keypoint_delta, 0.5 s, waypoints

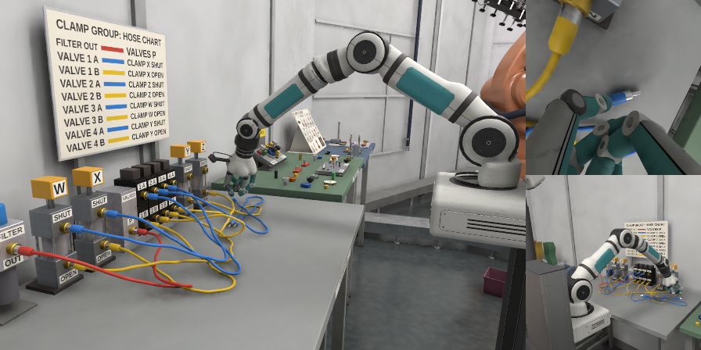R -88 348 1310, -20 92 33, 75 -8 66, 24, tips 0 -16 147, -20 6 93, 17 23 147, -9 13 147, 12 4 124. Base. Camera 393, 0 22 98, 100 -1 0

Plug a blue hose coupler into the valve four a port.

R505533490494491521489491512t500500500i500500500m500500500r500500500l501501498
